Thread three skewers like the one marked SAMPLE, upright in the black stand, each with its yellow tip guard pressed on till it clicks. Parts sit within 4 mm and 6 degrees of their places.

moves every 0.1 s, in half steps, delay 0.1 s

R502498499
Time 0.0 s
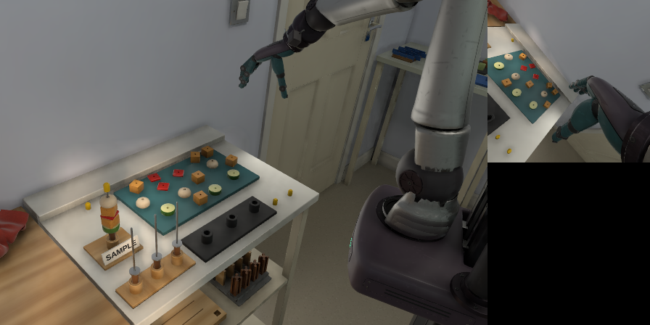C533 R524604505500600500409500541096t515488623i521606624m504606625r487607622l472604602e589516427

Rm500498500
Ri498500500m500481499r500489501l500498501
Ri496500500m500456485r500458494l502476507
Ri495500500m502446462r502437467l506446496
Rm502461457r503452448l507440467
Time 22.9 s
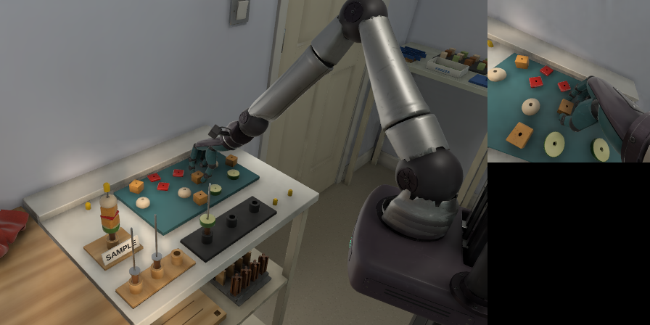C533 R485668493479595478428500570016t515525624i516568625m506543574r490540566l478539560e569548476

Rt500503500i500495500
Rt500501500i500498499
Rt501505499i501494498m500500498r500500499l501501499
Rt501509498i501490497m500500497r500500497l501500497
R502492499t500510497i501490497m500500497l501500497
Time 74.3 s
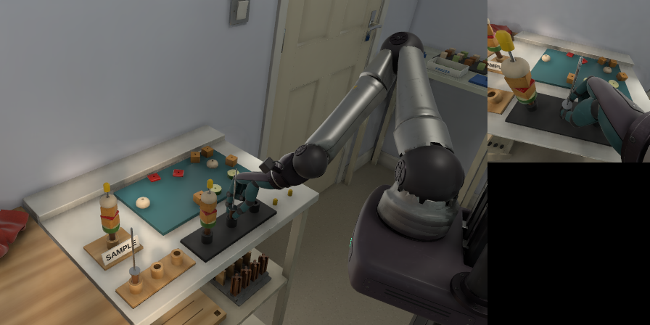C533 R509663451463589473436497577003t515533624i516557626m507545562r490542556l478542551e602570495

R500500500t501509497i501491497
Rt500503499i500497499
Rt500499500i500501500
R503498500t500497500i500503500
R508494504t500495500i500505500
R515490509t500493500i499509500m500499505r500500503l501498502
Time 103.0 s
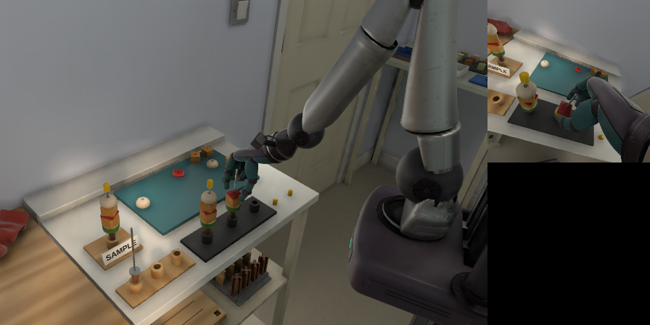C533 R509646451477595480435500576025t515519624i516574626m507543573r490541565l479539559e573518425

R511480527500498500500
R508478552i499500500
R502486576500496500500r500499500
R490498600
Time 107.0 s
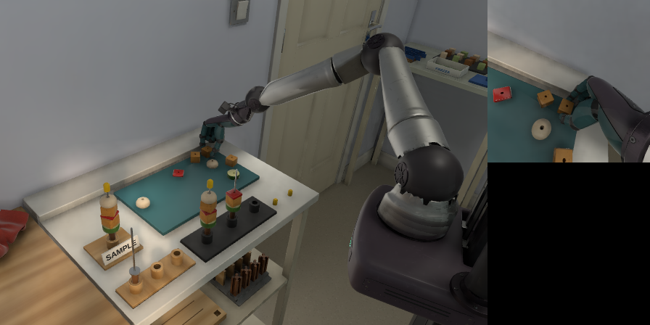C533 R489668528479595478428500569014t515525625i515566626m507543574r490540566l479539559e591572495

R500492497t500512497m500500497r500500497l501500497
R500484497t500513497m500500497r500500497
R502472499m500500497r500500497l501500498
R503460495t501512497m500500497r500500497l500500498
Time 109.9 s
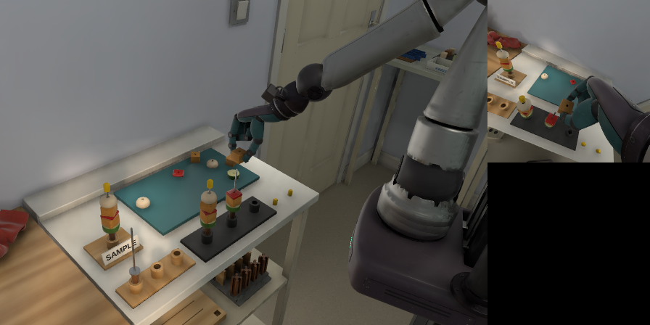C533 R510623456479595477427501569013t515527624i515565625m507545563r490543556l478542551e606516431

hold
hold
R499500493
R498500481
R497504474
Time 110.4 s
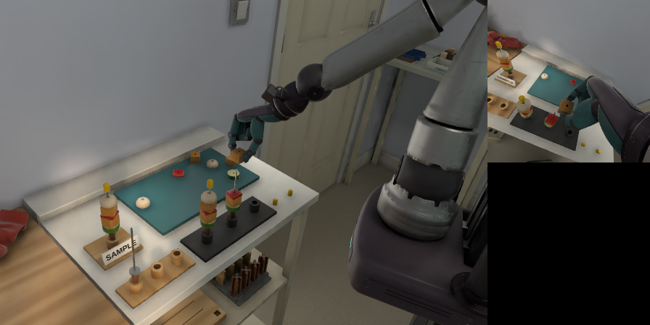C533 R510624456479595477427501569013t515527624i515565625m507545563r490543556l478542551e606516431

R497506474
R498512481
R498516488
R499520496
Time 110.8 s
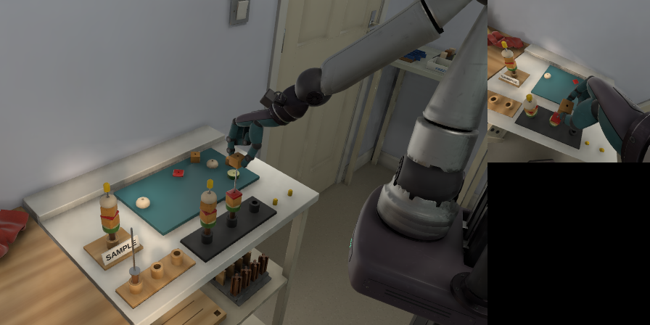C533 R509625452479595477427500569013t515527624i515565625m507545563r490543556l478542551e603515427

R500524500
R500526500
R502528499
R502526499
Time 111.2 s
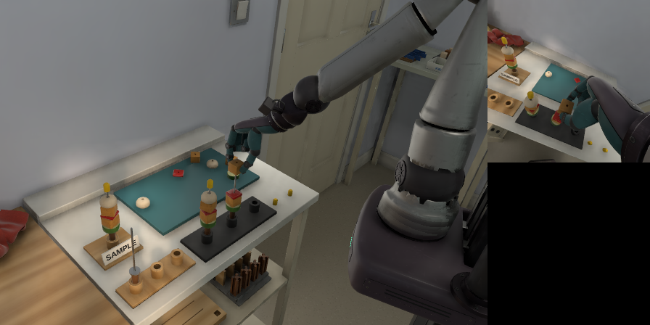C533 R509629451479595477427501569013t515527624i515565625m507545563r490543556l478542551e598515426

R503526500
R503534500
R503550500
R501554502
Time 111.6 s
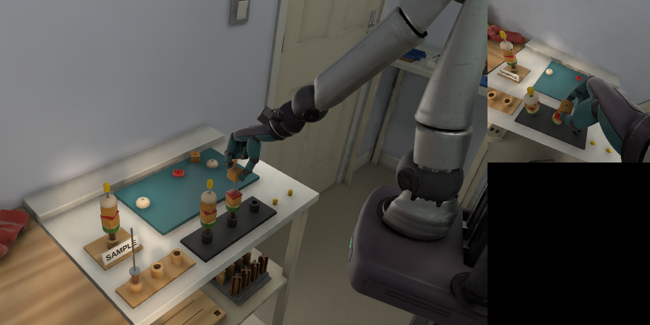C533 R509634451479595477427501569013t515527624i515565625m507545563r490543556l478542551e591515426

R502548503i502489497
R502532503t501505499i501495499
R504520502t500499500i500501500
R503510500t500498500i500502500
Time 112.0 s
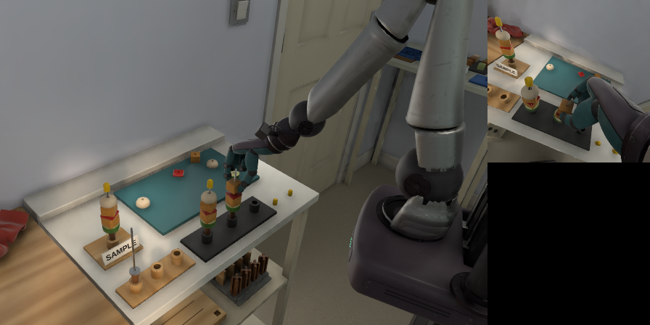C533 R509642451479595477427501569014t515527624i515565626m507545563r490543556l478542551e581517429

Rt500496500i500504500
Rt500494500i500507500m500499503r500498502l500499502
Rt500496500i500505500m500498507r500499504l500499503
Rm500498507r500497505l501497504
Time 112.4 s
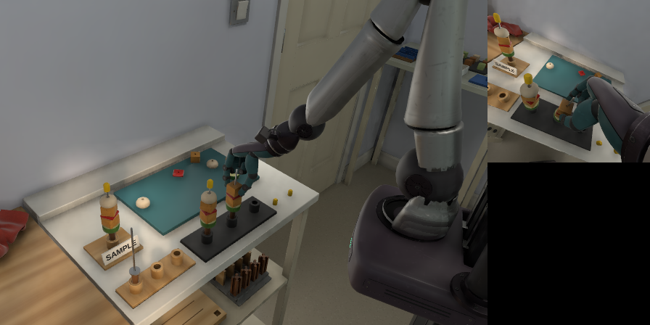C533 R509644451479595477427501569021t515522624i515570626m507545563r490542556l478541551e579517429

Rm499500507r500499506l501499505
R509498508t500497500i500504500r500500504
R519496521m500500503r500501503l500500503
R522494537503500500500r500500502
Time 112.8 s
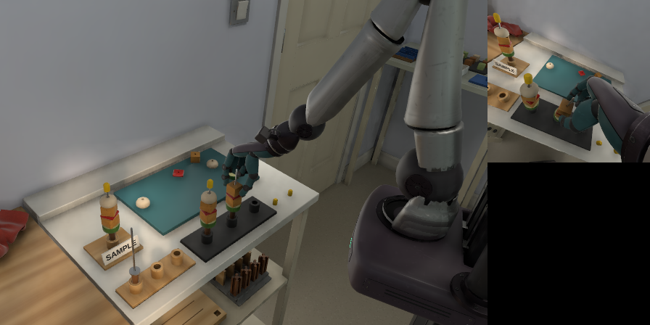C533 R509644451479595477427501569024t515520624i515574626m506544572r490540563l479539557e580517429

R516492552m500500501r500500502l500500502
R492494557503498500500
R466500560r500500501
R438508554
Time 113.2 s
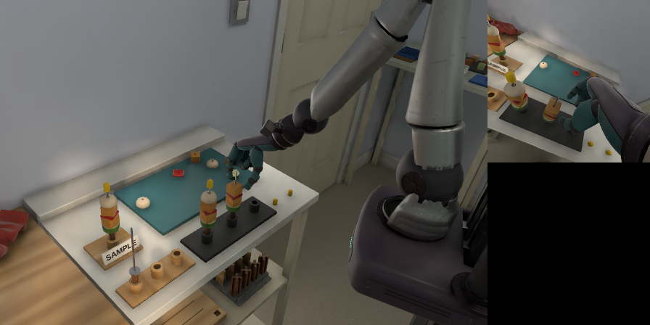C533 R511643459479595478427500569028t514518624i515577626m506544574r490541565l478539559e582518434

R416516542
R396526527
R382532515
R373538504
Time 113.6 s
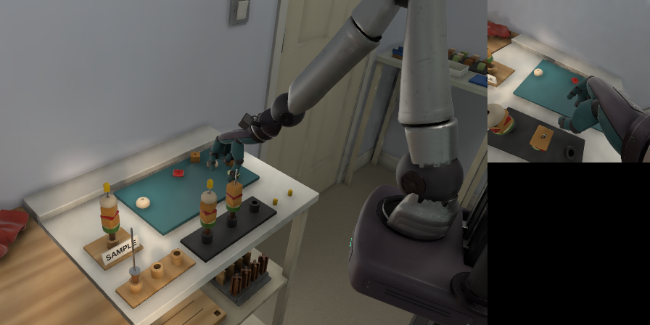C533 R498645467479595478427500568028t514518624i515577626m506544574r490541566l478539560e574522442

R371542496
R373544489
R375544485
R384540483
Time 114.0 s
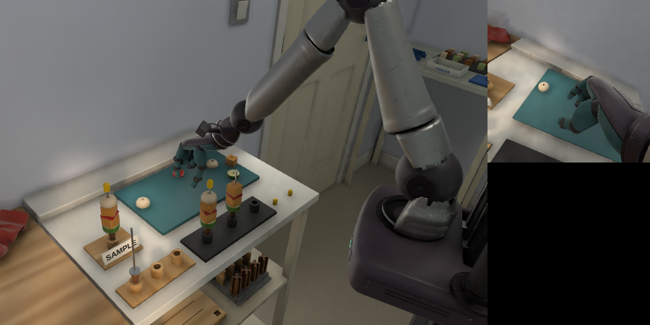C533 R476652467479595478427500568028t515518624i515577626m506544574r490541566l478539560e555531442

R394538483
R416530485
R440522489
R467512493
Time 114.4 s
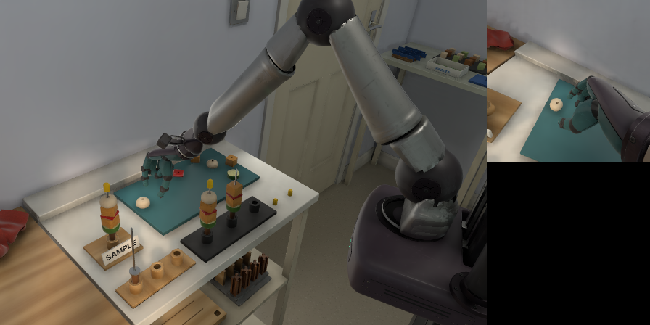C533 R457659464479595478427500568028t515518624i515577626m506544574r490541566l478539560e540541439

R485504497
R497500500498502501500
hold
hold
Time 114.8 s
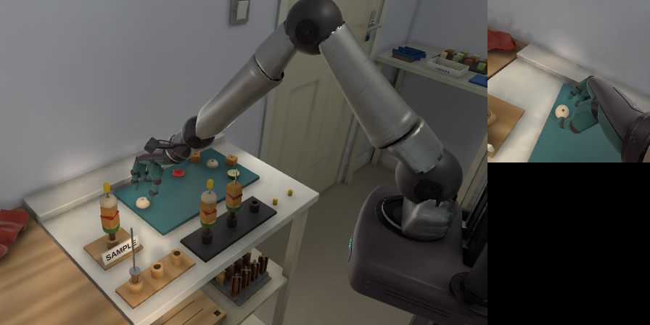C533 R452661463479595478427500568028t515518624i515577626m506544574r490541566l478539560e536544437

R503498500500500500500
hold
R503500500
R501508502
R500518500
R500528500
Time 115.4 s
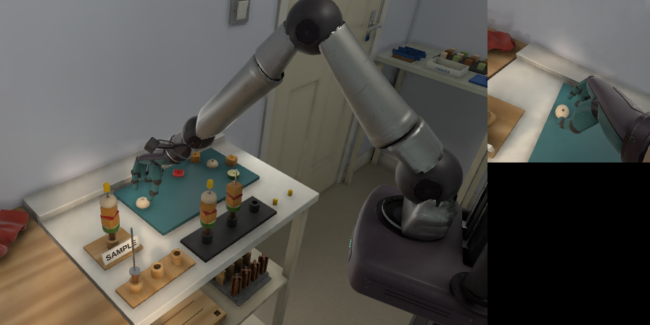C533 R452662463479595478427500569028t515518624i515577626m506544574r490541566l478539560e536544437

R502534499t501505500i500494500
R503530500
R503524500t500505500i500494500
Rt500504500i500494500
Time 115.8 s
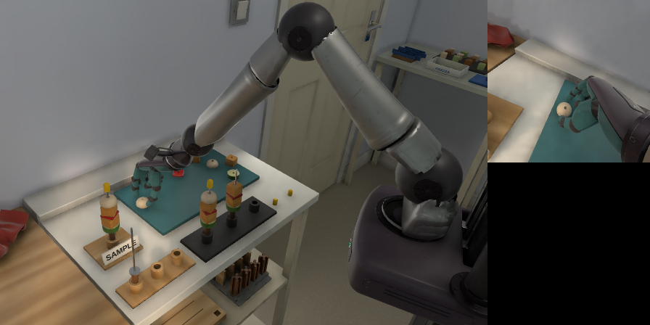C533 R452667463479595478427500569022t515521624i515572626m506544574r490541566l478539560e533548438

Rt500504500i500494500
Rt500501500i500497499
Rt500505499i500494498m500500499r500500499l501500499
Rt500507498i501492498m500500497r500500497l501500497
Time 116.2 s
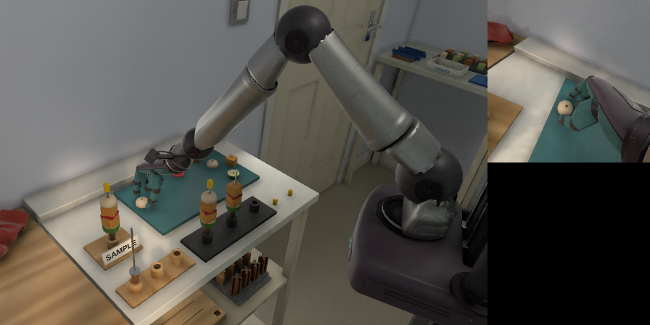C533 R452668463479595478427500569019t515523625i515569626m506544574r490541566l478539560e533549438

Rt500508498
R502500499m500500497r500500497l500500497
R502498499t500507499m500500497r500500497
R502492499m500500497r500500497l500500498
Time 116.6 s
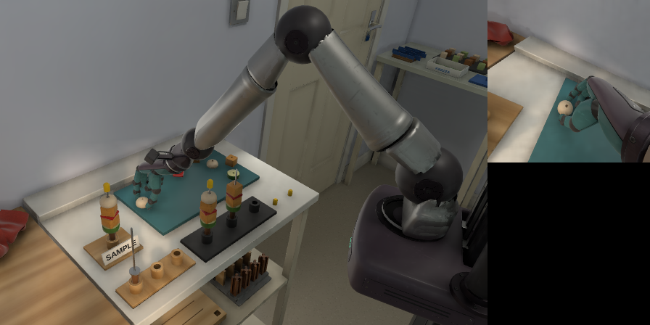C533 R452669463479595478427500569018t515523624i515568625m506544571r490541563l479539557e533549438

R503484500m500500497r500500497l500501498
R503472500
R506460501m500500497r500501498l500501498
R517446496
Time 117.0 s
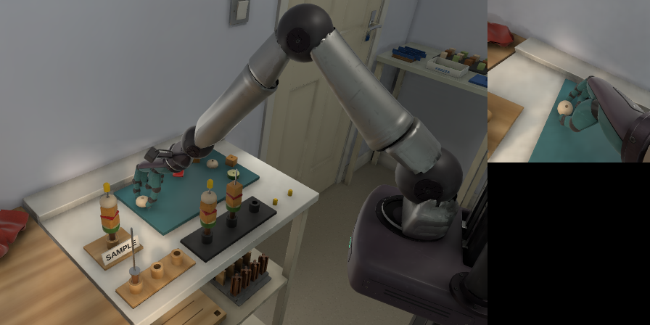C533 R452667463479595478427500569018t515523624i515568625m506544567r490541559l479540554e534547438

R535436493500502500500
R555426489t501508499m500501499r499501499
R571420487500504500500
R586416485
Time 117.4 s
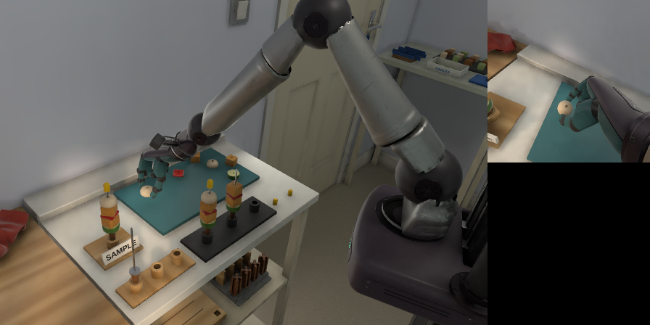C533 R457657462479595478428500569018t515523624i515568625m506544565r490542558l478541553e541539435

R596414485500504500500
R603412484500504500500
R607414483500504500500
R613418484499504498500
